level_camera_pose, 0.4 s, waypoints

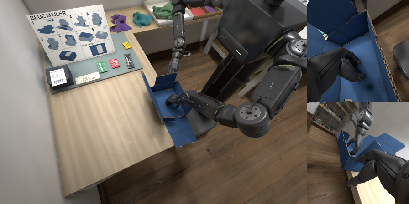R 197 747 614, -10 93 -34, -23 -36 -90, 64, tips 13 4 107, 17 77 107, 3 84 106, -11 84 102, -24 84 88. L 202 798 429, 13 98 -13, 67 -18 -72, 30, tips 13 -18 105, 18 -61 106, 4 -61 105, -10 -62 102, -23 -63 92. Base. Camera 1597, 8 87 48, 100 -9 0
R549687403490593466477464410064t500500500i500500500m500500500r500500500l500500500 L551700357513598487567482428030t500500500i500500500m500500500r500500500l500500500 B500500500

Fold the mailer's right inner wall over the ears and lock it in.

R542675402507592462513461409039t500505498i502492498m500483500r500485500l500489503 L551702357514598485567480429040i501480500
